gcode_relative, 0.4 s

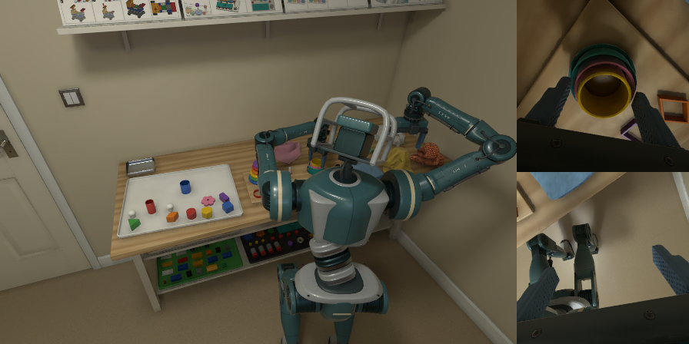R 285 -303 289, 0 0 -100, 0 -100 0, 110. L 496 -7 73, 0 -1 -100, -77 -63 0, 72. Base. Camera -743 277 909, 81 1 -59, 0 -100 -1

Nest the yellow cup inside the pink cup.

T2 G91 G1 X0.0 Y0.0 Z9.6 A0.4 B0.3 C0.0 S69.1
